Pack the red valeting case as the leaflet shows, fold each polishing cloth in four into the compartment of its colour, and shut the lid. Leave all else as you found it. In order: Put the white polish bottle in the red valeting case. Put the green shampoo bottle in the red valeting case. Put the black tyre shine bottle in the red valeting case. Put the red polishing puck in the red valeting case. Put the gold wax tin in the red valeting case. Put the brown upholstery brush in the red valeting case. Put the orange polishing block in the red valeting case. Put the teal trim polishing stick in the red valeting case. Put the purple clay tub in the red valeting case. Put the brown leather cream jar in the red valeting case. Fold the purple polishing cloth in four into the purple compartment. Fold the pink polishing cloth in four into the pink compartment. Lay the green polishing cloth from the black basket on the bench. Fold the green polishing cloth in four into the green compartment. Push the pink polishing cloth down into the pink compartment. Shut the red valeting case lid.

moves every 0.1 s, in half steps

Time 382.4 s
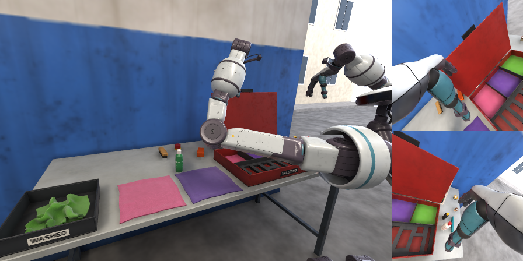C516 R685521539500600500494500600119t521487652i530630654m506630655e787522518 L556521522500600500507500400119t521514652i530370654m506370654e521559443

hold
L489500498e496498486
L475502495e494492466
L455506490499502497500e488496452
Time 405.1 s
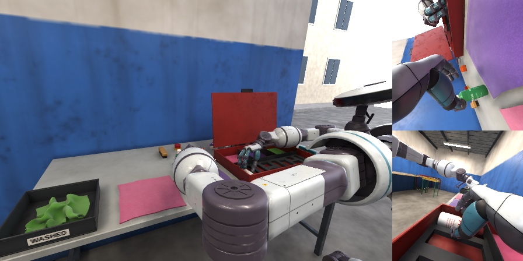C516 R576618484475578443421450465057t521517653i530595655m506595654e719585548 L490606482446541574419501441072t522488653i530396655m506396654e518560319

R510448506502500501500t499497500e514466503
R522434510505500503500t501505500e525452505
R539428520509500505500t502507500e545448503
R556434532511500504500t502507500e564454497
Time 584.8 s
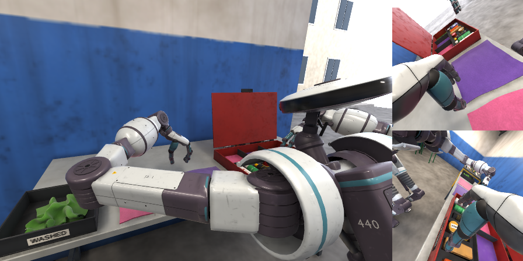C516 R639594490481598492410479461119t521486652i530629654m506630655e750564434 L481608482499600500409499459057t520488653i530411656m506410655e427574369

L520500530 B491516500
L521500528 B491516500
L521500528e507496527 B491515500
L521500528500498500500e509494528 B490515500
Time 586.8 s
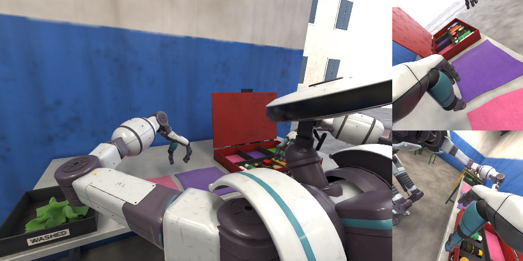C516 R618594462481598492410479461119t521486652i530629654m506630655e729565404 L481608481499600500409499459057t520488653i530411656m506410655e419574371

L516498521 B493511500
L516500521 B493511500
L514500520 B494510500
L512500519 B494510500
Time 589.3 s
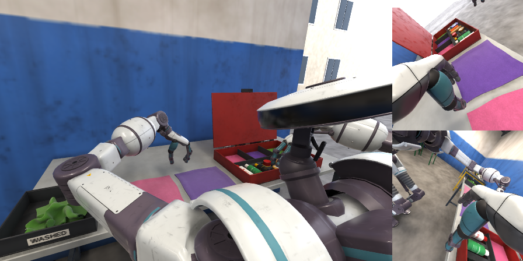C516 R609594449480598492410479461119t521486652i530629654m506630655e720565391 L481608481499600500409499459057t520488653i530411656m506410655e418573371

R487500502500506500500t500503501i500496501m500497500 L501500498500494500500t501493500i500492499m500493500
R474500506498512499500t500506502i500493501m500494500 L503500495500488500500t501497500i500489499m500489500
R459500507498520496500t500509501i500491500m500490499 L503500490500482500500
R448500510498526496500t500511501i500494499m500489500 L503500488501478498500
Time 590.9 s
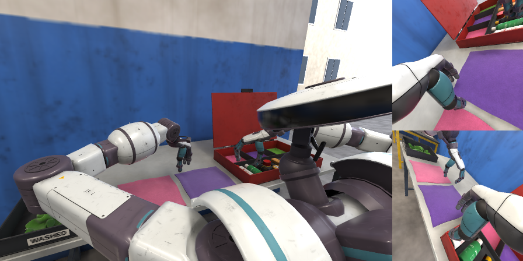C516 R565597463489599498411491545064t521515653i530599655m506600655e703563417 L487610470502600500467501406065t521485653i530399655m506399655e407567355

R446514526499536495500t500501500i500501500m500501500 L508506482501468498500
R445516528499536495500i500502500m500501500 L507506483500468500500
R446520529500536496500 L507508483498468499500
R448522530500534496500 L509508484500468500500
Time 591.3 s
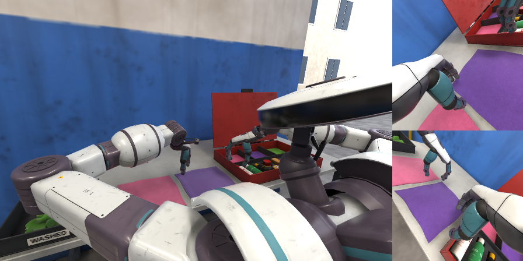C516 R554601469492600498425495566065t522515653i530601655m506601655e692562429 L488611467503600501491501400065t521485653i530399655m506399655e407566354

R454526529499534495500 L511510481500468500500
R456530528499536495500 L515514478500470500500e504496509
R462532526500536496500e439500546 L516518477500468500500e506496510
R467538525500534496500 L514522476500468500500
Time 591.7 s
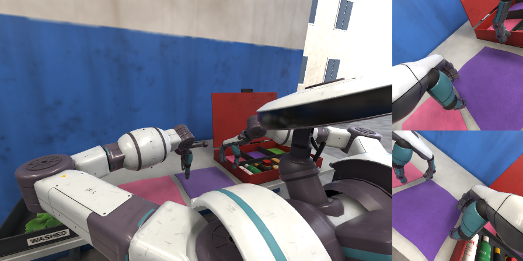C516 R545607475495600498444498583065t522515653i530601655m506601655e679563440 L491614462503600502515501401065t521485653i530399655m506399655e408566355

R474546525500526496500 L513524477498470499500
R480560523500516496500 L513530482498474499500
R487562518 L508530491499478502500
R493558512e490518506 L505532496499484502500
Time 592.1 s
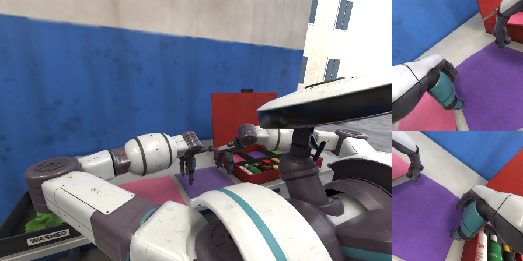C516 R541619479497600498453500588065t522515653i530601655m506601655e671567445 L493621459503600502533501405065t521485653i530399655m506399655e409569358

R496546507 L503528499
R498530503 L500524500
R499518502 L500514500
L500506500
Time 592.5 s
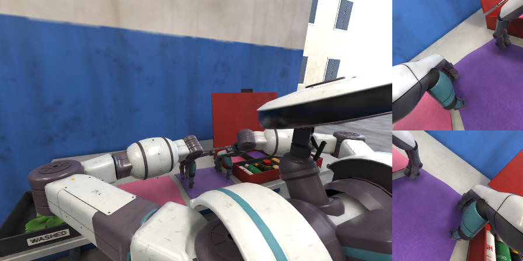C516 R540625480497600499452500588065t522515653i530601655m506601655e671569445 L493625459503600502534500406065t521485653i530399655m506399655e410571359

R500500500
hold
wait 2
R500504500 L502504501
R500512500502502501500 L502512501502500501500
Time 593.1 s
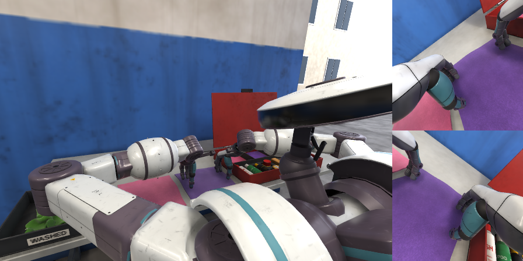C516 R541625480497600499453499588065t522515653i530601655m506601655e671569445 L493625459503600502534501406065t521485653i530399655m506399655e410572359

R500516500 L502518501
R500518500502500501500 L500518500
R500516500 L500514500
R500512500 L500510500
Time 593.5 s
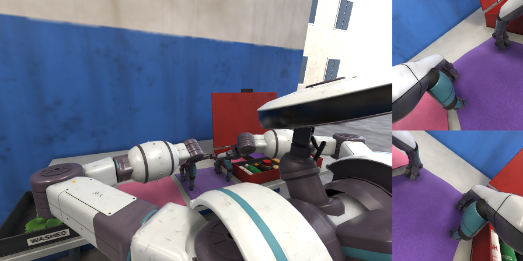C516 R540628480496600500453498588065t522515653i530601655m506601654e671571445 L493628459503600503534502406065t521485653i530399655m506399655e410574359

R500510500 L500510500
hold
R500508500 L500508500500500500500m499500500
hold
R500506500
hold
Lt501500500
hold
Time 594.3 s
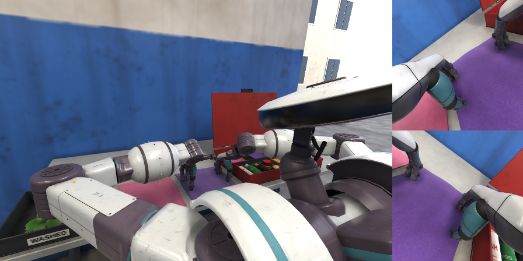C516 R540628480496600500453498588065t521516653i530601655m506601654e671571445 L493629459502600503534502406065t521485653i530399655m506399655e410574359

hold
Rt500504500i500497500m500496500 Lt500496500i500503500m500504500
Rt500505500i500495500m500495500 Lt500495500i500505500m500505500
R499508502
Rt500505500i500495500m500495500 Lt500495500i500505500m500505500
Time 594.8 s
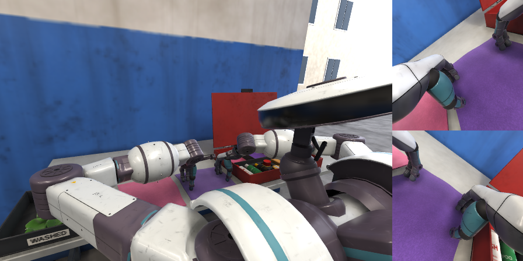C516 R540628480496600500453498588058t521518653i530596655m506597654e671571445 L493629459502600503534502406058t521482653i530404655m506403654e410574359

Ri500495500m500495500 Lt500496500i500505500m500505500
Rt500504500i500495500m500495500 Lt500496500i500505500m500505500
R502506501t500504500i500495500m500495500 Lt500496500i500505500m500505500
Rt500504500i500495500m500496500 Lt500496500i500505500m500505500
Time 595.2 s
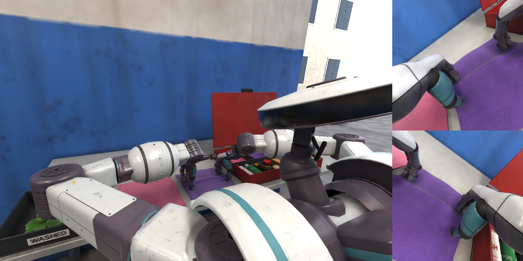C516 R540628480496600500453498588049t521521653i530591655m506591654e671571445 L493629459503600503534502406049t521479653i530409655m506409654e410574359

Rt500504500i500495500m500496500 Lt500496500i500505500m500505500
R499508502t500504500i500494500m500496500 Lt500495500i500505500m500504500
Rt500505500i500494500m500496500 Li500505500m500504500
Ri500494500m500496501 Lt500495500i500505500m500504500
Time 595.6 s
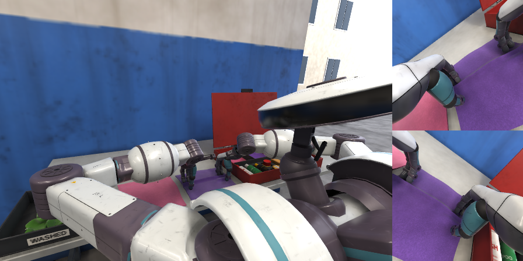C516 R540628480496600500453498588040t521525653i530584655m506586654e671571445 L493629459503600503534502406040t521476653i530415655m506414654e410574359

Rt501505500i500494500m500496501 Lt500495500i500506500m500504500
R501506503t501505500i500494500m500496500 L499510502t500495500i500506500m500504501
Rt501505500i500494500m500495500 L499508502t500495500i500506500m500504501
R501508503t500505500i500494500m500495500 Lt500495500i500506500m500504501
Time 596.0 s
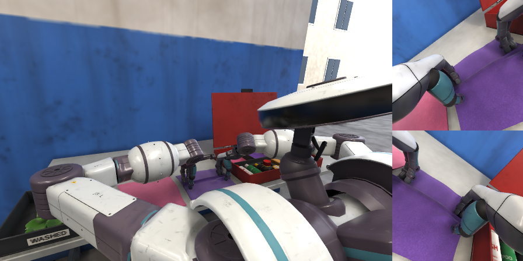C516 R540628480496600500453498588029t521529653i530578655m506580654e671571445 L493628459503600503534502406030t521471653i530422655m506420655e410574359

Rt500505500i500493499m500496500 Lt500494500i500506500m500505500
Rt500505500i500493499m500495500 Lt500494500i500506500m500505500
R502508501t500505500i500494500m500496500 Lt500494500i500507500m500505500
Rt500506500i500495500m500496500 Lt500494500i500507499m500505500
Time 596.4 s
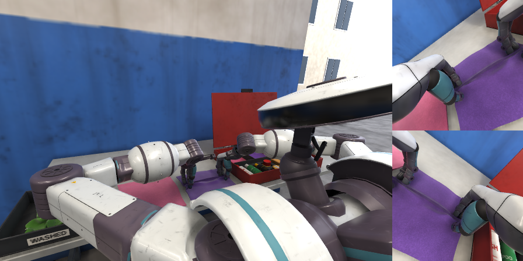C516 R540628480496600500453498588018t521534653i530571655m506575654e671571445 L493628459503600503534502406018t521465653i530429655m506426654e410574359

Rt500506500i500495500m500496500 Lt500494500i500507499m500505500
Rt500506500i500494500m500496501 Lt500494500i500507500m500505500
Rt500506500i500494500m499496501 Lt500494500m500504500
Rt500506500i500493499m499496500 Lt500493499i500506499m500504500
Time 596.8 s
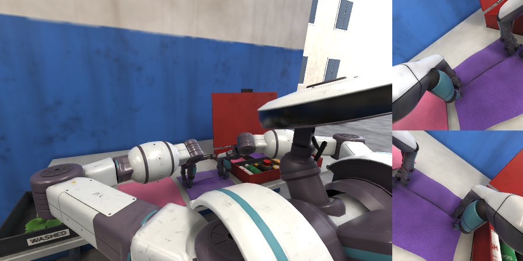C516 R540628480496600500453498588008t521539654i530566656m506570655e671571445 L494628459503600503534502406008t521461654i530435656m506431654e410574359

Rt500507500m500495500 Lt500492499i500505498m500505500
Rt500503500i499496499m500495500 Lt500496499i500504499m500505500
Rt500502499i499497499m500495500 Li500503499m500505500
Rm500494500 Lt500497499m500506500
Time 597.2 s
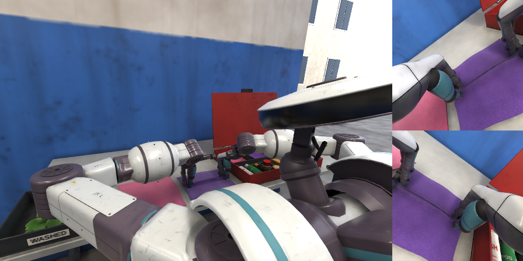C516 R540628480496600500453498588005t521539654i530565656m506566655e671571445 L493628459503600503534502406005t521460654i530435656m506435655e410574359

Rt500508498i500495498m500498499 Lt500492498i499505498m500501499
Rt501514497i500493498m500498498 Lt501486497i499509497m500502498
Rt502520495i500490496m500497497 Lt502480495i499512496m500503497
R502506501t502521494i499489496 L500506500
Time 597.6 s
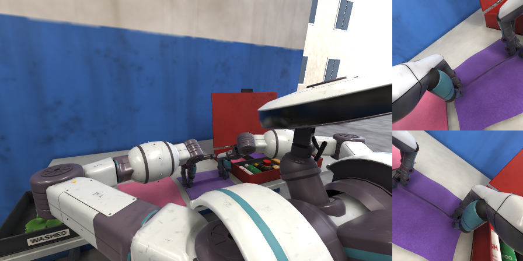C516 R540628480496600500453498588003t521540654i530563655m505564654e671571445 L494628459502600503534502406004t521459654i530436655m506435654e410574360

R501504503 L499502502t502481494i499513495
R501498503 L500498500m500505498
R502492501 L498492499t502480494
R502486501 L498484499
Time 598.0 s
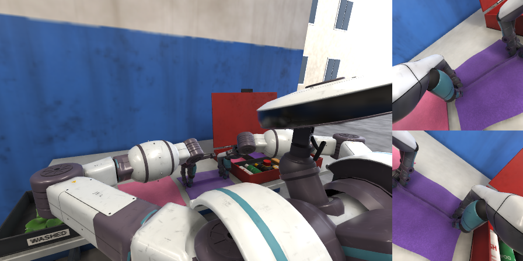C516 R540628480496600500453498588003t521540654i530563655m505564654e671571445 L494628459503600503534502406003t521459654i530436655m505435655e410574360

R502480501 L501478498
R501476498 L501478498
R501476498 L501478498
R500480500 L498478499
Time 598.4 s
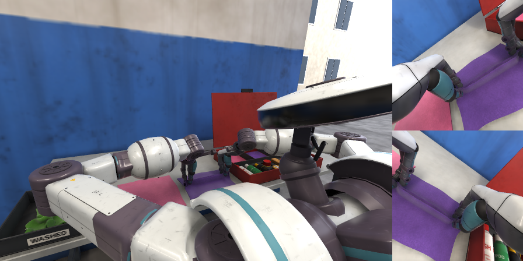C516 R540622480496600500453498588003t521540654i530563655m505564654e671570445 L494622459503600503534502406003t521459654i530436655m505435655e410572360

R500482500 L498480499
R500484500 L498484499
R503488499 L500490500
L500494500
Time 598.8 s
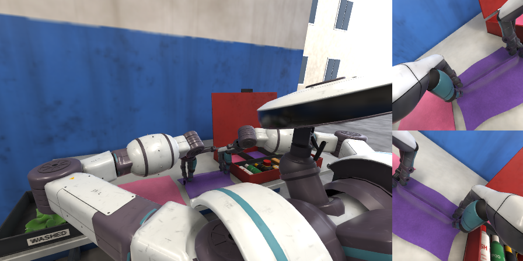C516 R541619480496600500453498588003t521540654i530563655m505564654e671568445 L494619459503600503534502406003t521459654i530436655m505435655e410570360

hold
R499500502
hold
R500498500
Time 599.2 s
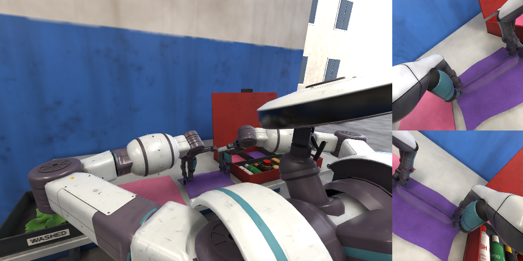C516 R540619480496600500453498588003t521540654i530563655m505564654e671568445 L494619459503600503534502406003t521459654i530436655m505435655e410570360

R500492500 L500492500e500488500
R500482500 L501482498
R501468498498500499500 L502468497498498499500
R503460495 L503460495
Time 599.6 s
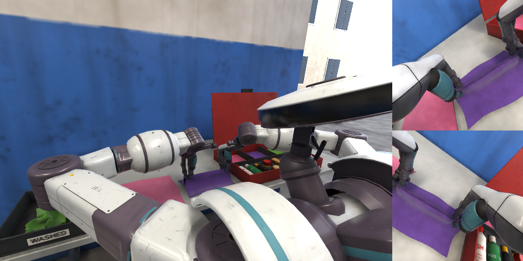C516 R541614479496600499453499588003t521540654i530563655m505564654e671567445 L494614458503600502535501406003t521459654i530436655m505435655e410568360

R504450493e500474500 L504450493
R505446491498498499500e501470498 L506448490e501470503
R506446485 L507450483498500499500e501466498
R508452482 L509454480
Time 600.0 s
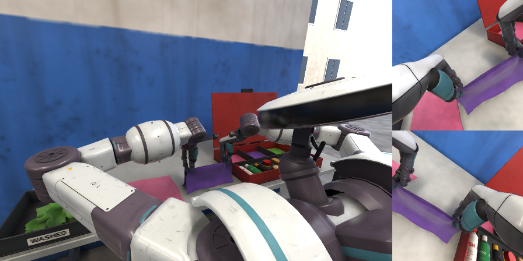C516 R542603477496600499453499588003t521540654i530563655m505564654e672561445 L495604456503600502535501406003t521459654i530436655m505435655e410562360

R509462480 L510466478
R509474480 L509476480
R507478483 L506480485
R504484489 L504484489
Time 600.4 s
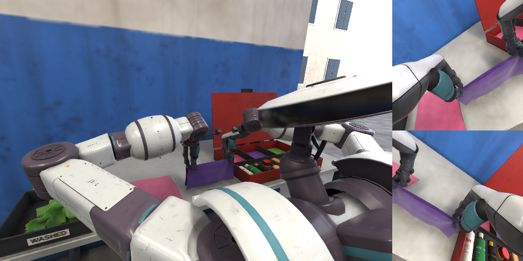C516 R543598473496600499453499588003t521540654i530563655m505564654e673559443 L497599452504600502535500406003t521459654i530436655m505435655e410559359

R501492494
L501498498
hold
hold
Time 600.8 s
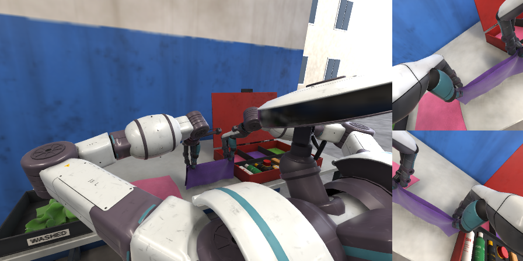C516 R543597473497600498453500588003t521540654i530563655m505564654e673558443 L497598451504600502535500406003t521459654i530436655m505435655e410559359

hold
hold
hold
hold
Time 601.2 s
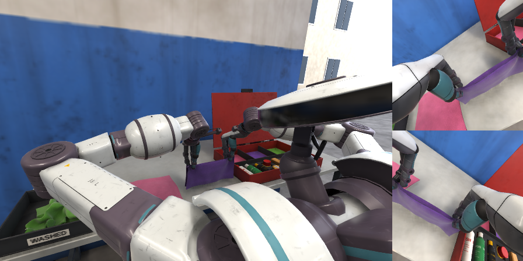C516 R543597473497600498453500588003t521540654i530563655m505564654e673558443 L497598451504600502535500406003t521459654i530436655m505435655e410559359

hold
R499506502e498510503 L499506502
R500514504498500499500 L498514503497500501500
R498524508497500498500 L496526507496500500500
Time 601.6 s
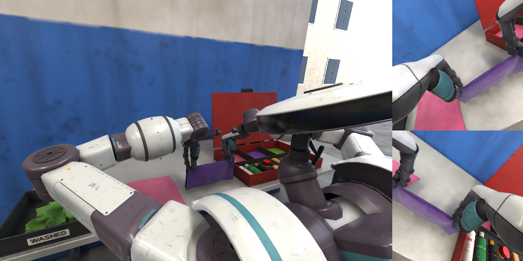C516 R543599473497600498453501588003t521540654i530563655m505564654e673560444 L497600452503600500535499406003t521459654i530436655m505436655e410561360

R495524513497500498500 L495526513497500498500
R492534514495500497500 L492536514495500497500e502514501
R489534519495500497500 L489534519495500497500e502512501
R489532524495500497500 L488534525495500497500e503514506
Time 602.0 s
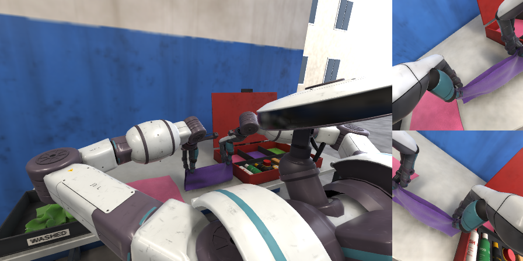C516 R542606476499600494453505588003t521540654i530563655m505564654e670561445 L496607455505600497535495406003t521459654i530436655m505436655e411563361

R489534528495500497500 L487534527495500497500
R487530531494500499500 L487528531495500497500
R487524531494500499500 L484524532495500497500
R488526530495500497500 L485528530495500497500
